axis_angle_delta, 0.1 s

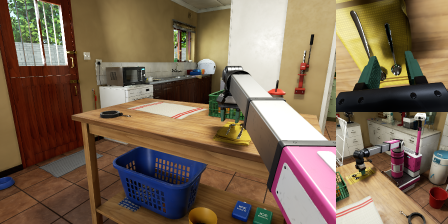R 730 435 956, 0 0 -100, -5 100 0, 47. Camera -114 213 1186, 82 52 -23, 53 -85 -1

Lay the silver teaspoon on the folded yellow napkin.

position: -3.1 -0.9 3.2; rotation: 0.41 0.82 -0.39 0.1; gripper: 5.9
